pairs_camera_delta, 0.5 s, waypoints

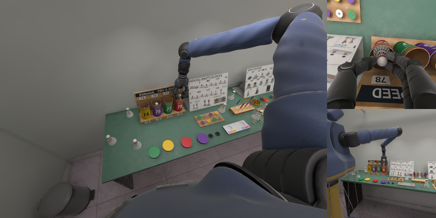R 138 -115 917, 0 66 75, -95 23 -20, 19, tips 0 -22 176, 15 19 178, -15 19 178. Base. Camera 813, 0 -66 -75

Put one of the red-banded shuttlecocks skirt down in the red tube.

position x=+1 y=+0 z=+0 grip=-2
